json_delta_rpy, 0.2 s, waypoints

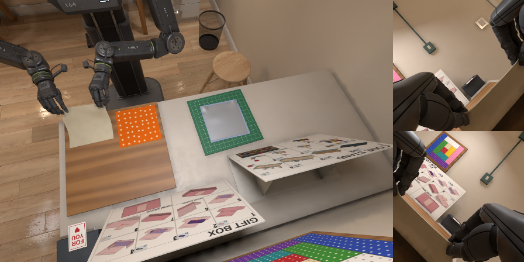R 430 -183 937, 63 17 -75, 73 19 66, 0, tips 14 33 106, 19 41 105, 2 38 106, -10 38 102, -23 39 92. L 430 -60 937, 63 -17 -76, -73 20 -65, 0, tips 12 -33 105, 16 -41 105, 3 -44 107, -11 -39 102, -23 -40 92. Base. Camera 911 150 1633, -37 16 -91, 26 96 6

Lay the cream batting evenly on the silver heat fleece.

{"right": {"position": {"x": 10.9, "y": -1.2, "z": 17.0}, "rotation": {"roll": -0.1, "pitch": 1.2, "yaw": 0.0}, "thumb": {"thumb_x": -0.1, "thumb_y": 17.5, "thumb_z": -6.3}, "index": {"index_x": -2.6, "index_y": -8.0, "index_z": -3.1}, "middle": {"middle_x": 1.2, "middle_y": -4.2, "middle_z": -2.3}, "ring": {"ring_x": 0.0, "ring_y": -0.2, "ring_z": -0.1}, "little": {"little_x": 0.0, "little_y": -0.1, "little_z": 0.0}}, "left": {"position": {"x": 11.7, "y": -0.5, "z": 19.2}, "rotation": {"roll": 0.6, "pitch": 1.1, "yaw": 0.0}, "thumb": {"thumb_x": 2.0, "thumb_y": -17.4, "thumb_z": -6.5}, "index": {"index_x": 0.9, "index_y": 9.6, "index_z": -3.4}, "middle": {"middle_x": 0.5, "middle_y": 6.9, "middle_z": -3.3}, "ring": {"ring_x": 0.0, "ring_y": 0.2, "ring_z": -0.1}, "little": {"little_x": 0.0, "little_y": -0.7, "little_z": -0.1}}, "base": {"forward": 0.0, "left": 0.1, "turn_left": 0.0}}
